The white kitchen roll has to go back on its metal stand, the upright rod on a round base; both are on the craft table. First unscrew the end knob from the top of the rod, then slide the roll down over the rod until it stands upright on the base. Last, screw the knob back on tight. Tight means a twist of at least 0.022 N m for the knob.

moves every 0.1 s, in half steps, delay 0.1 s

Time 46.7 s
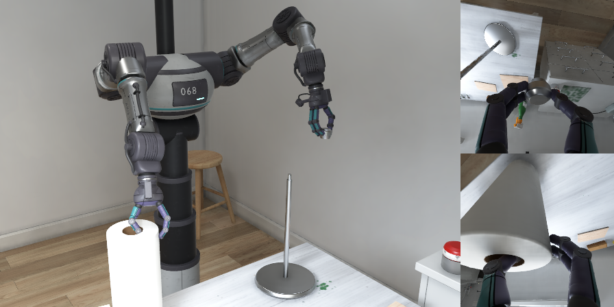C519 R462613467509588454598500519024t500483595i508518596m492518596e443538525 L560583549521594473579500562024t500520596i508485597m492484597e545524612

Rm500487496
hold
R500492500e503492500 L499492501e500492497
R500480500e503480500 L499480501e499480499
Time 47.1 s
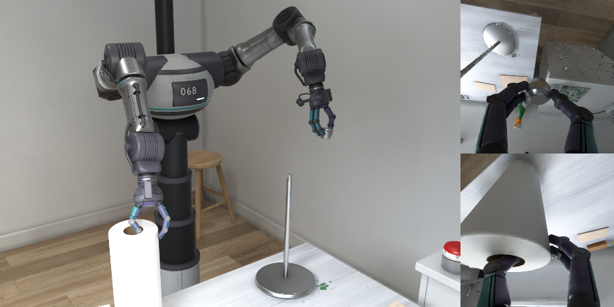C519 R462612467509589454598500519022t500483595i508517596m492516596e443537526 L560583549521594473579500562024t500520596i508485597m492484597e545524612

R500468500e501468501 L500468500e500468497
R499456501e500458500 L500458500e500460500
R500446503e499448501 L499448501e499454501
R500444503e497448503 L499446501e499454501
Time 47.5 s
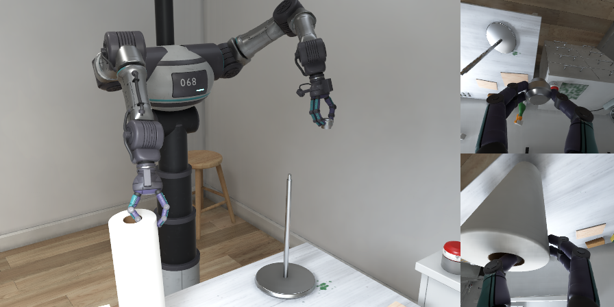C519 R462604467509588454598500519022t500483595i508517596m492516596e443529526 L560574549521594473579500562024t500520596i508485597m492484597e545516612

R500450500e499452501 L500450500e500458500
R500456500499500501500e501456501 L500456500e500458500
R499458501e501458501 L499458501e500458500
R499460501e500460500 L499460501e500460500
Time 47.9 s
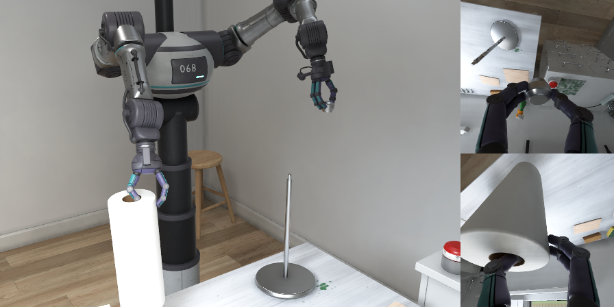C519 R462594467509588454598500519021t500484595i508517596m492516596e443519526 L560564548521594473579500562024t500520596i508485597m492484597e545506613

R499458501e500460500 L500458503e500460500
R500460500e500460500 L501462501e501460499
R500456500e501458501 L500458500e500458497
R500458500e501458501 L500458500e500458497
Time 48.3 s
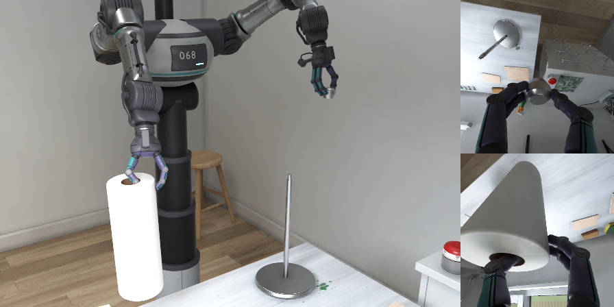C519 R462585467509588454598500519021t500484595i508517596m492516596e443511526 L560556548521594473579500562024t500520596i508485597m492484597e545498612

R499456501m500490497e500456500 L499456501e500458500
R499456501e500456500 L499458501e500458500
R500456500e500456500 L499458501e500458500
R501462501e503462500 L500462500e500460497
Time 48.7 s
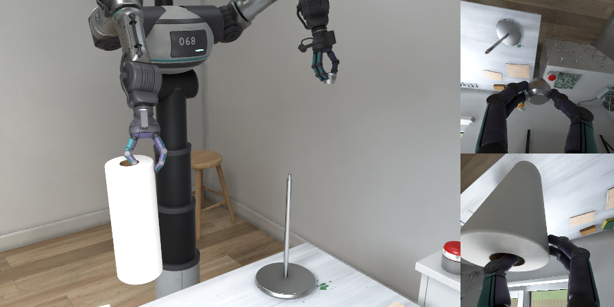C519 R462576467509588454598500519021t500484595i508517596m492516596e443502526 L560547549521594473579500562024t500520596i508485597m492484597e545489613

R500474503e504470498 L500472500e501466496
R499486501e501484499
Re501496499
hold
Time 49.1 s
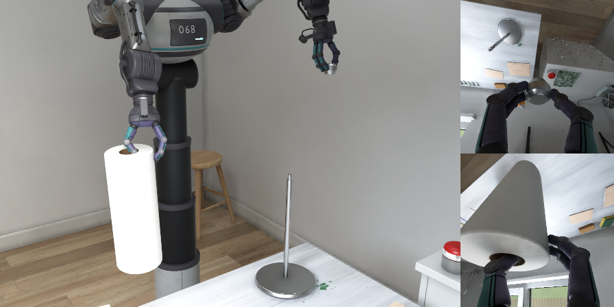C519 R462573467509588454598500519021t500484595i508517596m492516596e443498526 L560543548521594473579500562024t500520596i508485597m492484597e545484612

hold
R500478500
R499458501500498500500
R499440501500492500500
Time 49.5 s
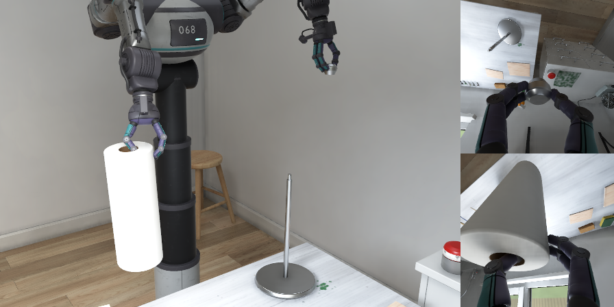C519 R462569467509588454598500520021t500484595i508517596m492516596e442495526 L560543548521594473579500562024t500520596i508485597m492484597e545484612

R499426501500488500500
R501410501500484500500
R509402505499480501500
R532408521499474501500
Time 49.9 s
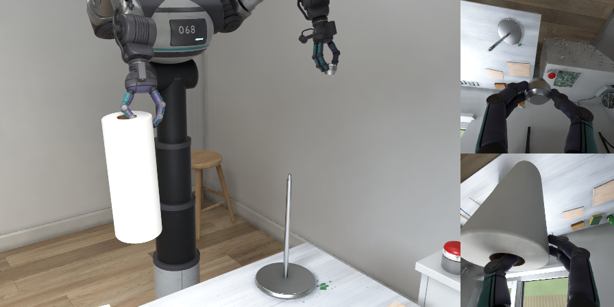C519 R462551467514588455595500531021t500484595i508517596m492516596e435485530 L560543548521594473579500562024t500520596i508485597m492484597e545484612

R557424539499472501500
R577446552499474501500
R589468557500476503500
R593484559501480501500
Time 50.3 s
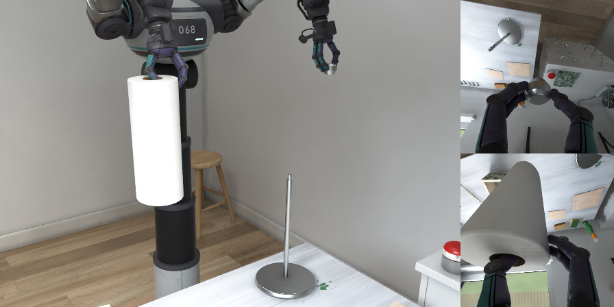C519 R477540477521588458587502548021t500484595i508516596m492516596e439478536 L560543549521594473579500562024t500520596i508485597m492484597e545484612

R593492559500482500500
R593498562499482501500
R593500562499482501500
R593502562500482500500
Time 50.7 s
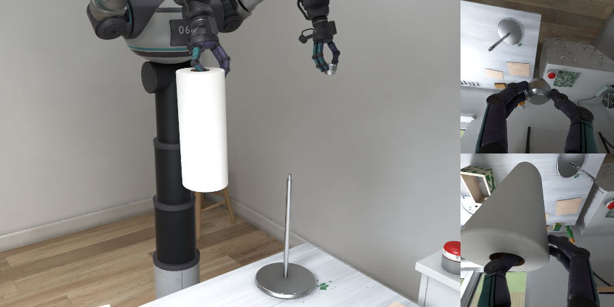C519 R498539490526588461580503560021t500484595i508516596m492516596e450478542 L560543548521594473579500562024t500520596i508485597m492484597e545484612

R593502562500480500500
R593502562500480500500
R591502560500480500500
R587502556499480501500
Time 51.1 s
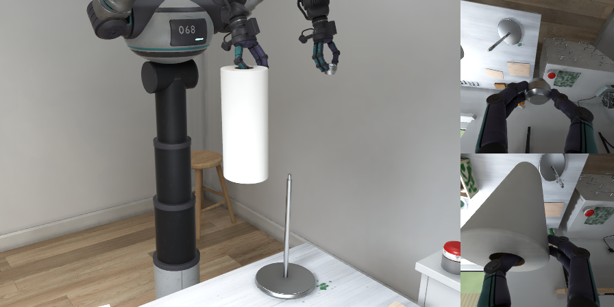C519 R518540503531588465571503570021t500484595i508516596m492516596e460483546 L560543548521594473579500562024t500520596i508485597m492484597e545484612

R581502553499482501500 Li500515495m500514496
R571502547500486500500
R561502540499488499500
R548500531499490499500
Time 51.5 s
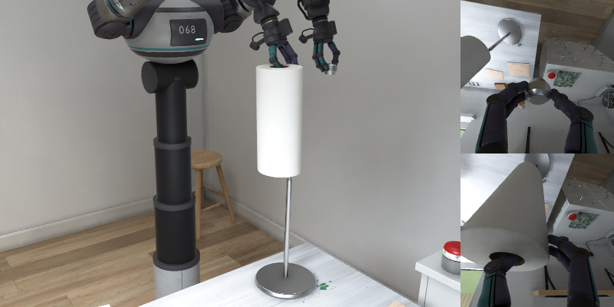C519 R533541513535588468563503578021t500484595i508516596m492516596e469492550 L560543548521594473579500562024t500519595i508484597m492484597e545484612

R533498523500492500500e518536501
R516498512
hold
hold
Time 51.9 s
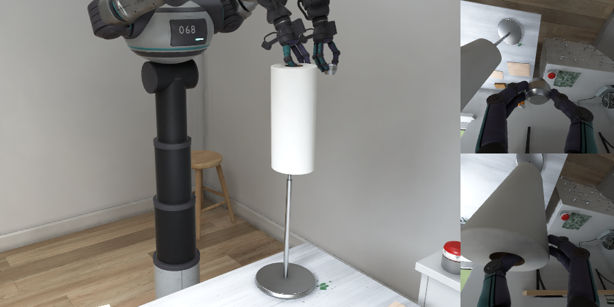C519 R538541516536588470560503580021t500484595i508516596m492516596e472497550 L560543548521594473579500562024t500519595i508484597m492484597e545484612

hold
hold
hold
hold
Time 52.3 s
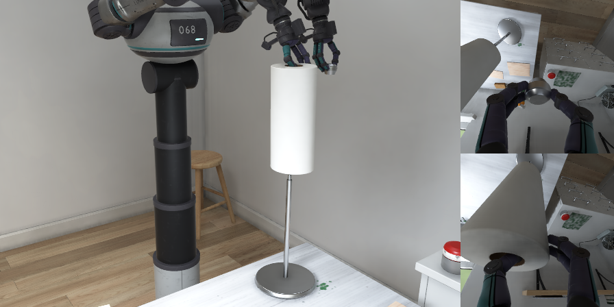C519 R538541516536588470560503580021t500484595i508516596m492516596e472497550 L560543548521594473579500562024t500519595i508484597m492484597e545484612

hold
R500500500
hold
R499498499
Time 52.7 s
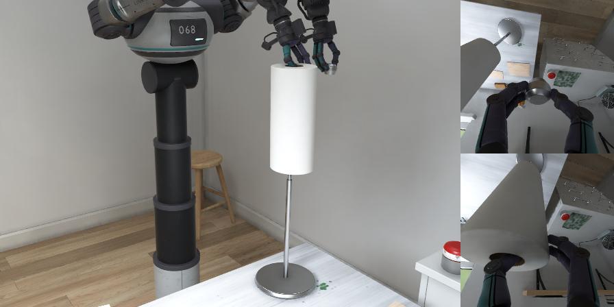C519 R538541516536588470560503580021t500484595i508516596m492516596e472497550 L560543549521594473579500562024t500519595i508484597m492484597e545484612

hold
R499498501
R499504501t500516493m500491498e500506500 L499504501e500506500
R499516501e500518500 L499516501e500518500
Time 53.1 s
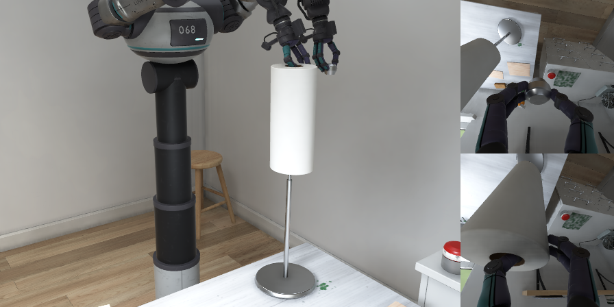C519 R538541515536588470560503580021t500484595i508516596m492516596e472498550 L560544549521594473579500562024t500519595i508484597m492484597e545485612

R500530500e500530500 L499530501e500532500
R500540500e500538500 L500542500e501540499
R499550501e500542500 L500550500e501544496
R499550501e500542500 L500550500e500546497
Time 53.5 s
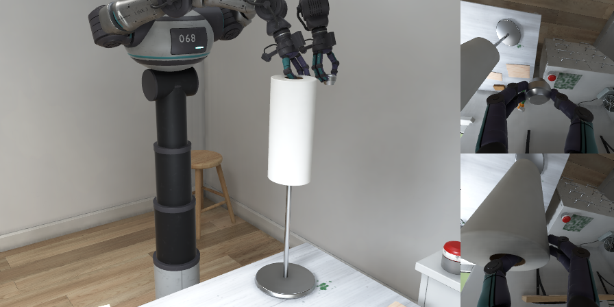C519 R538550515536588470560503580021t500484595i508517596m492516596e472505550 L560552549521594473579500562024t500519595i508484597m492484597e545492612

R499542501e500542500 L499544501e500544500
R499540501e500542500 L499540501e500542500
R500540500e500542500 L499540501e500542500
R500538500e500540500 L500538500e500540500
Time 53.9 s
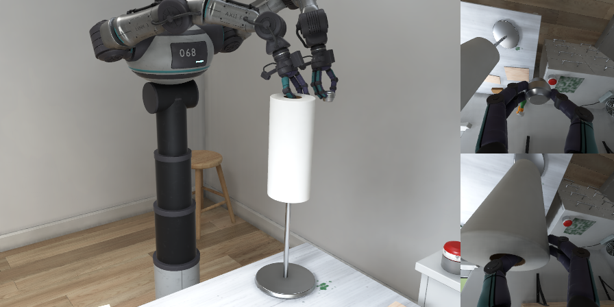C519 R538560515536588470560503580021t500484595i508517596m492516596e472515550 L560562549521594473579500562024t500519595i508484597m492484597e545502612

R499538501e500538500 L500538500e499540499
R499538501e499540501 L499540501e499542499
R499538501e500542500 L499540501e500544500
R500540500e500542500 L499540501e500544500
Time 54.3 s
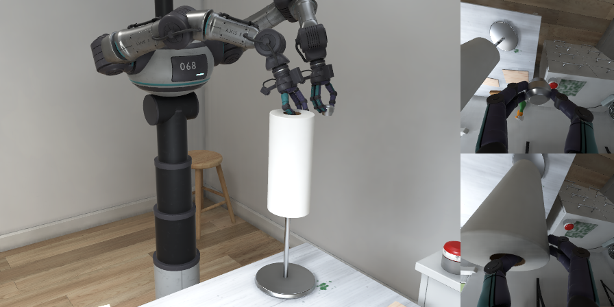C519 R538568516536588470560503580021t500484595i508517596m492516596e472523550 L560571549521594473579500562024t500519595i508484597m492484597e545510612

R500540500e500540500 L500540500e500542500
R500538500e500538500 L500538500e499540499
R499536501e500538500 L499538501e499540499
R499534501e499538501 L499536501e499540501
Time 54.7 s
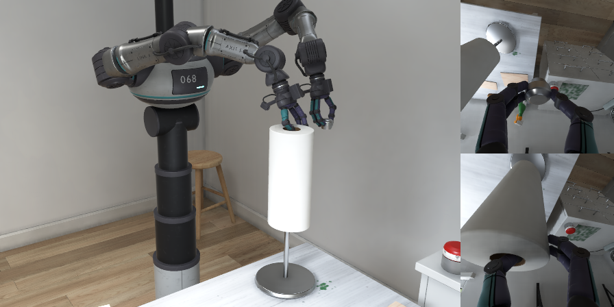C519 R538577515536588470560503580021t500484595i508517596m492516596e472532550 L560579549521594473579500562024t500519595i508484597m492484597e545519612

R499528501e499536501 L499528501e499538501
R500514500e499524501 L500514500e499524501
hold
hold
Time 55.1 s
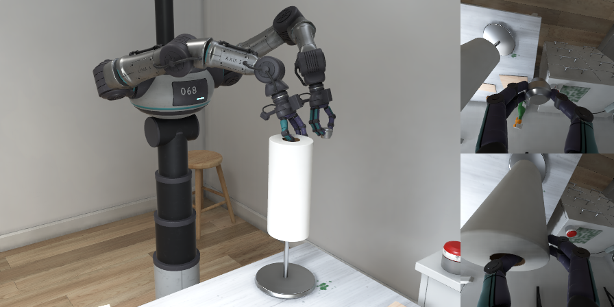C519 R538580515536588470560503580021t500484595i508517596m492516596e472537550 L560583549521594473579500562024t500519595i508484597m492484597e545524612

hold
hold
hold
R497526503499498501500
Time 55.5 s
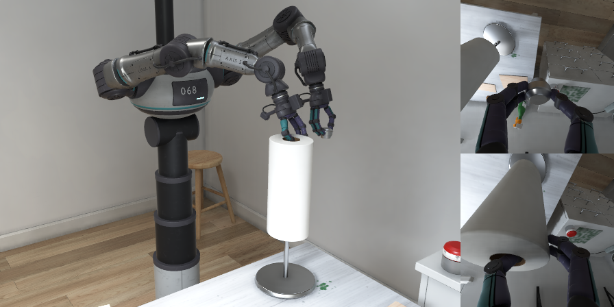C519 R538581515536588470560503580021t500484595i508517596m492516596e472537550 L560583549521594473579500562024t500519595i508484597m492484597e545524612

R497556506
R498576509e502524489
R498584509497500500500e504534487
R499580507e505540488
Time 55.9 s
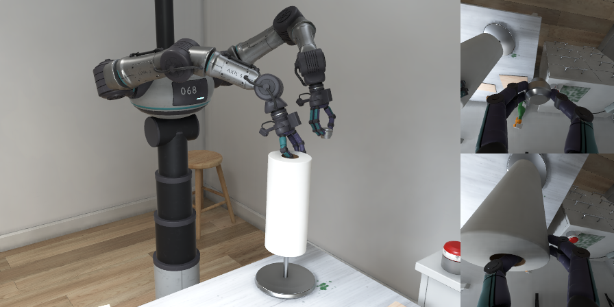C519 R538595517536588469559504581021t500484595i508517596m492516596e472542548 L560583549521594473579500562024t500519595i508484597m492484597e545524612

R499570504
R499554501
R499540501
R499520501
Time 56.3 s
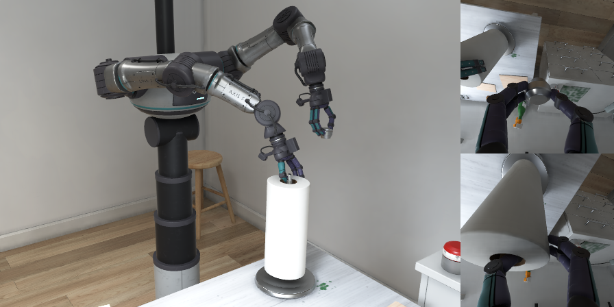C519 R538608517536588469559505581021t500484595i508517596m492516596e474549548 L560583549521594473579500562024t500519595i508484597m492484597e545524612

hold
hold
R500500500
R500502500
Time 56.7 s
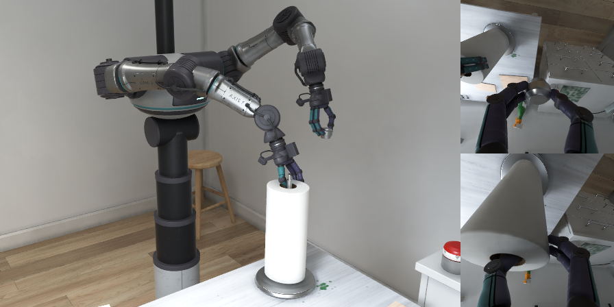C519 R538609517536588469559505581021t500484595i508517596m492516596e474550548 L560583549521594473579500562024t500519595i508484597m492484597e545524612

R499506501
R499508501
R499508501
R500508500
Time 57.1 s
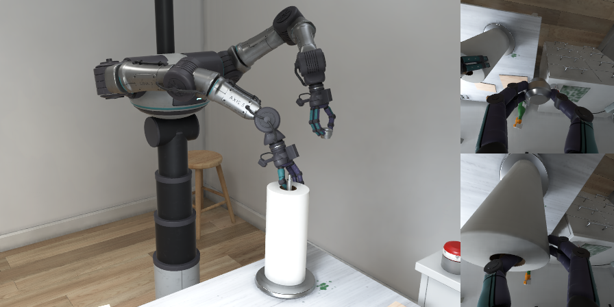C519 R538610517536588469559505581021t500484595i508517596m492516596e474551548 L560583549521594473579500562024t500519595i508484597m492484597e545524612

R500512500
R499498501t500514494m500490497
hold
hold
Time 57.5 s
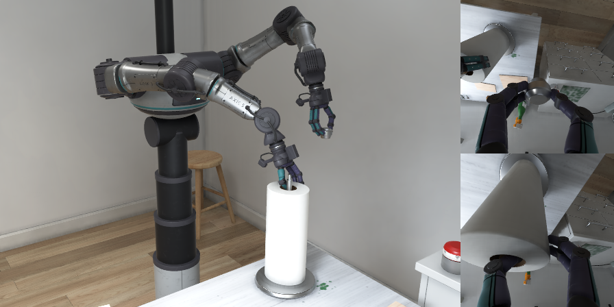C519 R538610517536588469559505581021t500484595i508517596m492516596e474551548 L560583549521594473579500562024t500519595i508484597m492484597e545524612

hold
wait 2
Rt500507498i500494499m500495499
Rt500499500i500499500m500499500
Ri500501500m500501500
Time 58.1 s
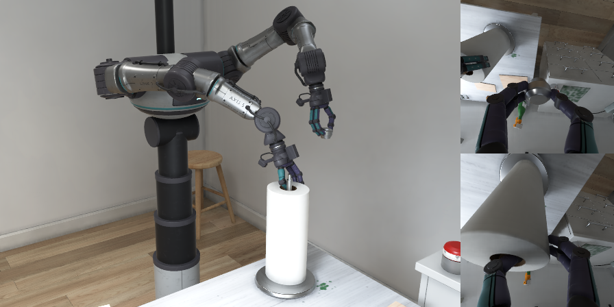C519 R538610517536588469559505581021t500484595i508517596m492516596e474551548 L560583549521594473579500562024t500519595i508484597m492484597e545524612

hold
Rt500500499i500501500m500501500
Ri500501500m500501500
Rt500496500i500505500m500505500
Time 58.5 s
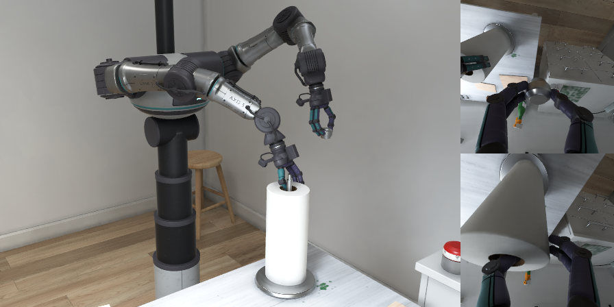C519 R538610517536588469559505581026t500481595i508519596m492518597e474551548 L560583549521594473579500562024t500519595i508484597m492484597e545524612

hold
Ri500503500
hold
Rt500499500
Rt500498500
hold
Rt500499501
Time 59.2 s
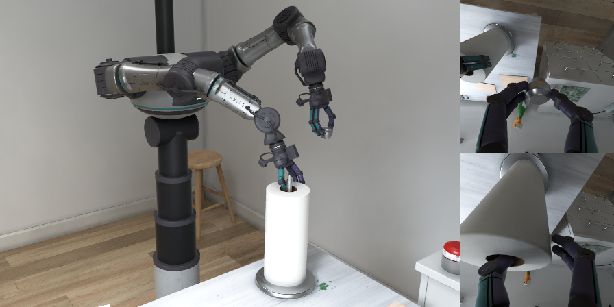C519 R538610517536588469559505581035t500477595i508522596m492523597e474551548 L560583549521594473579500562024t500519595i508484597m492484597e545524612

hold
R497486500
R496464502
R493440505e484450494
R486420509e480434492
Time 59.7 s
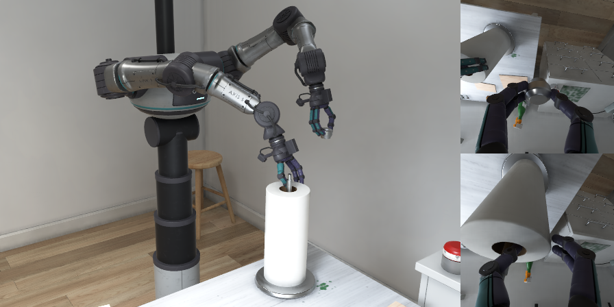C519 R537603518535588469559505581035t500477596i508522596m492523597e472545547 L560583549521594473579500562024t500519595i508484597m492484597e545524612

R475414507
R459420497499498501500 Lt500484495i500516494m500515495
R441438481 L491498489
R425464463500500500500 L476500473
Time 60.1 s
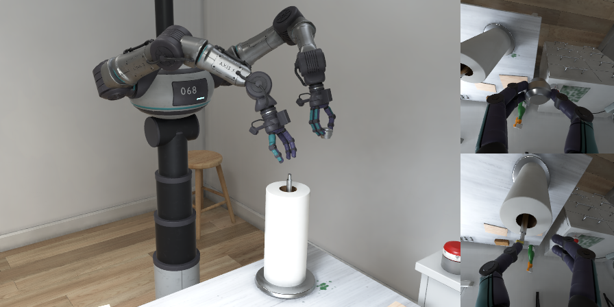C519 R529587517535588468558506581035t500477596i508522596m492523597e464529545 L560583548521594473579500562024t500520596i508485597m492484597e545524611

R416482449 L460500452
R413488444 L447500434
R414488445 L440500423
R413488447 L437500420
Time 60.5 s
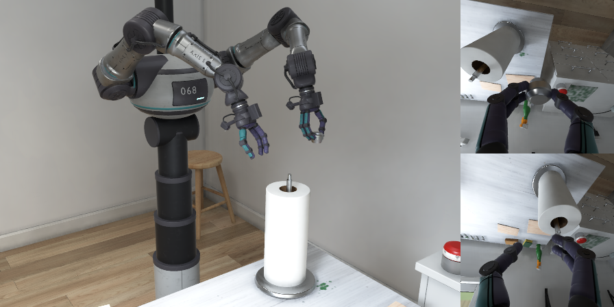C519 R511584506536588468559505581035t500477596i508522596m492523597e450521539 L549583535521594473579500562024t500520596i508485597m492485597e538525599

R413488447 L438500423
R416488447 L442500427
R416488447 L449500437
R416488447 L457500446
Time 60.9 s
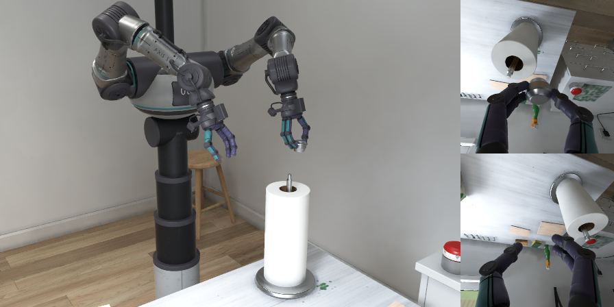C519 R493581494536588468559505581035t500477596i508522596m492523597e434519533 L537583520521594473579500562024t500520596i508485597m492485597e528532586

R422490452 L466500457
R432492459 L475500468
R452492472 L485498481
R480496487 L491498489
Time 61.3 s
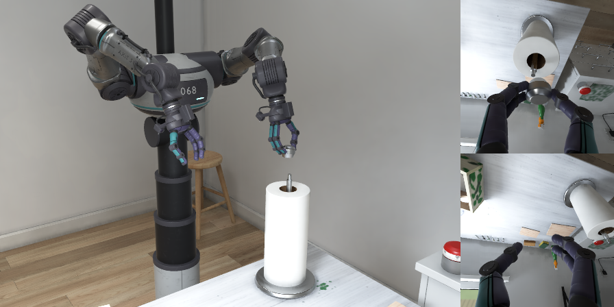C519 R478580486536588468559505581035t500477596i508522596m492523597e422521530 L531583512521594473579500562024t500520596i508485597m492485597e521537579

hold
R501500501
hold
hold
hold
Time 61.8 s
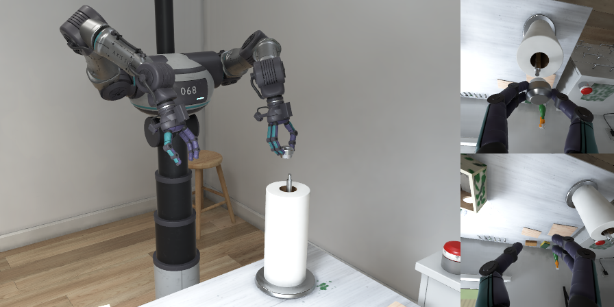C519 R478580485535588468559506581035t500477596i508522596m492523597e421521530 L531583512521594473579500562024t500520596i508485597m492485597e520538579

hold
hold
Lt500482493i500514494m500513495
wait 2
L507514487
L512528478
L509534484
L505530494
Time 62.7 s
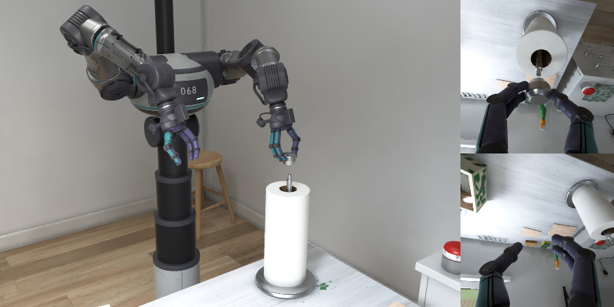C519 R478580485535588468559505581035t500477596i508522596m492523597e422521530 L533588509521594473579500562024t500520596i508485597m492484597e517546576

L501518499
hold
L500500500
hold
hold
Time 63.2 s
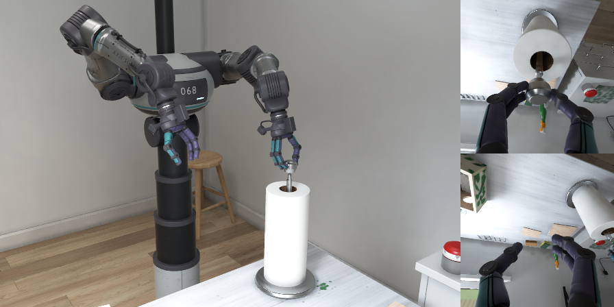C519 R478580485535588468559506581035t500477596i508522596m492523597e422521530 L533591508521594473579500562024t500520596i508485597m492484597e517547575

L500504500
L500508500
L500510500
L501510501
L501510501
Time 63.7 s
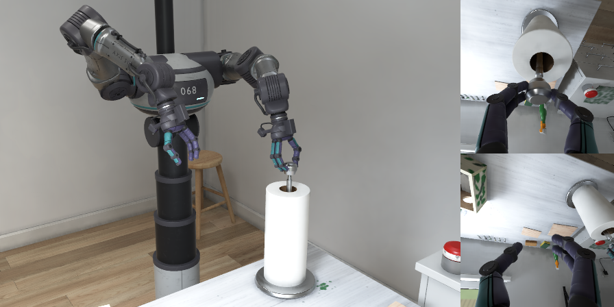C519 R478580485535588468559506581035t500477596i508522596m492523597e422521530 L533592508521594473579500562024t500520596i508485597m492484597e517548575

L500498500
L500498500t500484494m500515495
hold
hold
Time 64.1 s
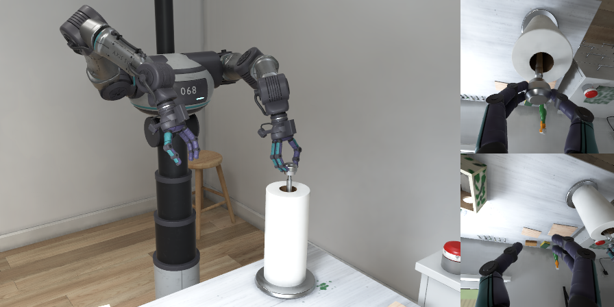C519 R478580485535588468559506581035t500477596i508522596m492523597e422521530 L533592508521594473579500562024t500520595i508485596m492484597e517548575

hold
hold
hold
L499502501
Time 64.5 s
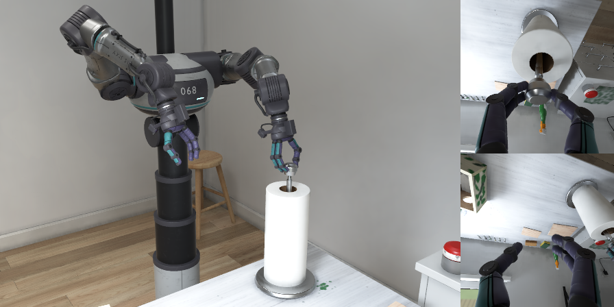C519 R478580485535588468559506581035t500477596i508522596m492523597e422521530 L533592508521594473579500562024t500520595i508485596m492484597e517548575

L499506501
L500510500
L500500500
hold
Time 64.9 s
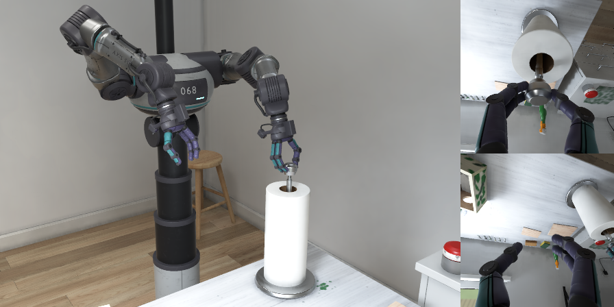C519 R478580485535588468559506581035t500477596i508522596m492523597e422521530 L533593508521594473579500562024t500520595i508485596m492484597e517548575

hold
hold
hold
hold
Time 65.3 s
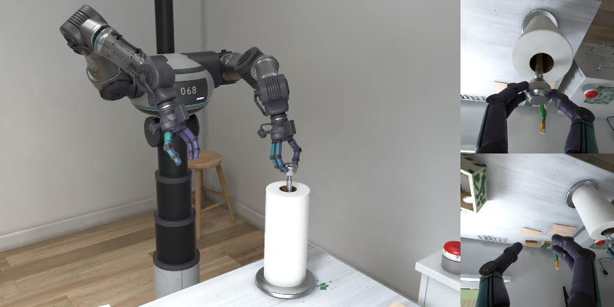C519 R478580485535588468559506581035t500477596i508522596m492523597e422521530 L533592508521594473579500562024t500520595i508485596m492484597e517548575

L501498501
L503498503
hold
hold
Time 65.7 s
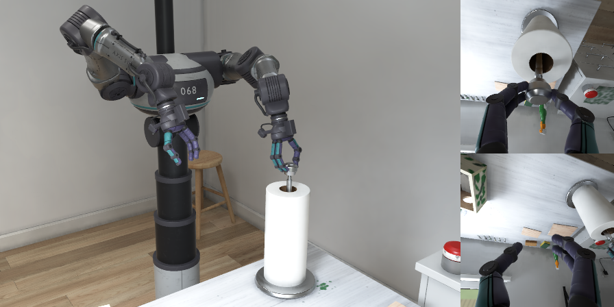C519 R478580485535588468559506581035t500477596i508522596m492523597e422521530 L533592509521594473579500562024t500520595i508485596m492484597e518548575

hold
L499500501
L499504501
L500508500
L500508500
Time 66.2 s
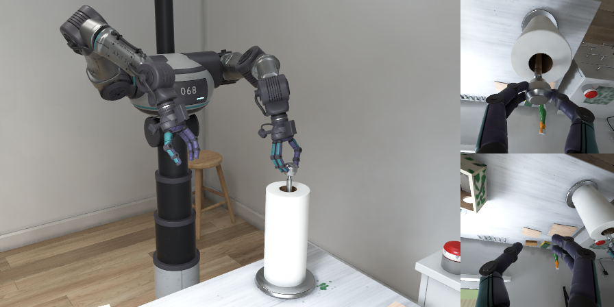C519 R478580485535588468559506581035t500477596i508522596m492523597e422521530 L533593509521594473579500562024t500520595i508485596m492484597e518548575

L500508500
L501508501
L501506501
L500498500
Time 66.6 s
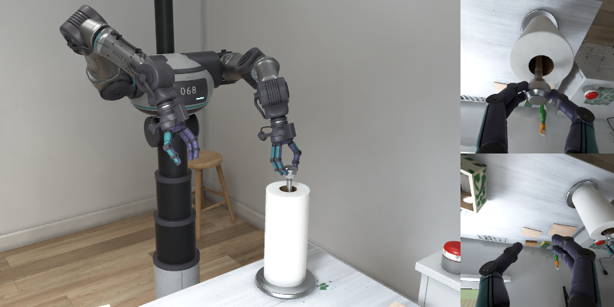C519 R478580485535588468559506581035t500477596i508522596m492523597e422521530 L533594509521594473579500562024t500519595i508484596m492484597e518549575

L500498500
hold
hold
hold
